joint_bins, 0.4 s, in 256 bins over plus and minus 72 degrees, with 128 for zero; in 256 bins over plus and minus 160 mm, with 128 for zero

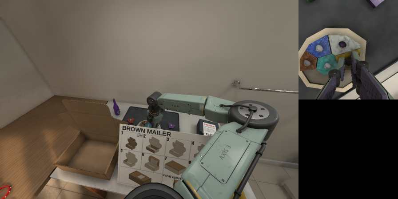R joints 53 107 -101 116 -79 73 105, 667 25 789, 0 0 -100, -71 -71 0, 11. Torso joints 618. Base. Camera 242 9 1361, 79 8 -61, 11 -99 0

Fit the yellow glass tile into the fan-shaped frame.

128 128 127 128 128 128 128 18 128 128 128 128
